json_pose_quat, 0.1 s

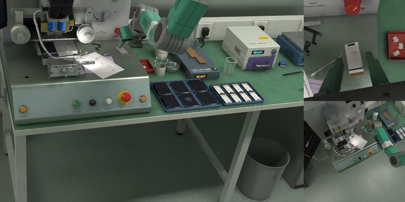R 542 49 35, 53 12 -84, 21 -98 -1, 39. Camera -1091 652 951, 75 -35 -56, -33 -93 14
{"arm": {"position": [0.542, 0.049, 0.035], "rotation": [0.032, -0.953, -0.100, -0.283], "gripper": 0.039}}

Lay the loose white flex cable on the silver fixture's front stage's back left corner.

{"arm": {"position": [0.554, 0.054, 0.022], "rotation": [0.028, -0.953, -0.098, -0.285]}}
